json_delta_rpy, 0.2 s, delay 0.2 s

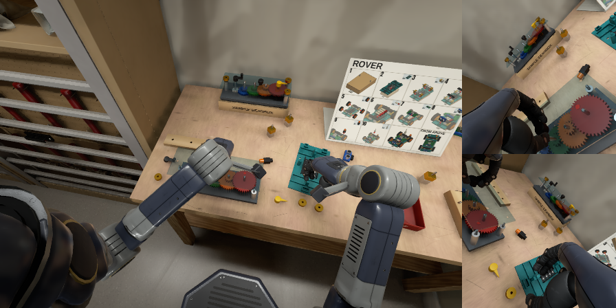R 423 -153 135, 0 0 -100, 91 42 0, 38, tips 15 21 124, 24 73 125, 6 74 125, -10 40 66, -21 39 59. L 437 114 126, 2 13 -99, -100 0 -2, 13, tips 15 -32 124, 23 -59 125, 7 -61 126, -10 -43 56, -22 -42 51. Base. Head 12 55. Camera 103 15 685, 56 12 -82, 21 -98 0

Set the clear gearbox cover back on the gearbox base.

{"right": {"grip": 0.40}, "left": {"position": {"x": 0.1, "y": 0.3, "z": -3.1}, "grip": 0.00}}
